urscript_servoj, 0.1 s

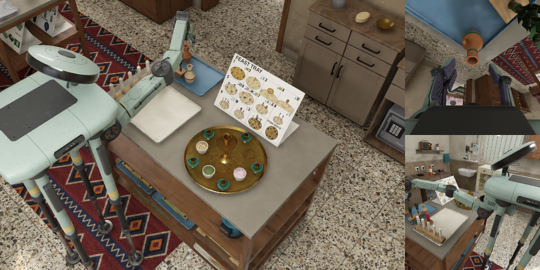R joints 6 101 -90 41 -81 75 -6, 966 243 942, 31 26 -91, -65 76 0, 70. Torso joints 619. Base. Camera -315 -1086 2377, 46 43 -78, 69 -73 1
servoj([0.0974, 1.7679, -1.5682, 0.7071, -1.4080, 1.3048, -0.0967])
rq_move(107)
set_torso([0.619])
set_base([0.000, 0.000, 0.0000])

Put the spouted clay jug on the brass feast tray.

servoj([0.1051, 1.7549, -1.5729, 0.7238, -1.4133, 1.2898, -0.0899])
